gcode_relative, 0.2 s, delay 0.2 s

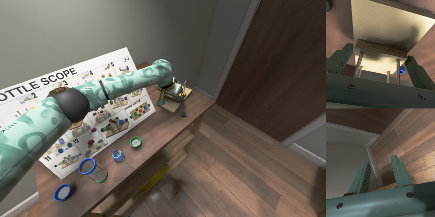R 417 -562 944, 74 -21 -64, -66 -41 -63, 38. L 682 -22 800, 40 -25 -88, 51 86 -1, 96. Base. Head 3 48. Camera 215 4 1220, 67 3 -74, 5 -100 0

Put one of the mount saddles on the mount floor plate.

T2 G91 G1 X0.3 Y-0.1 Z0.6
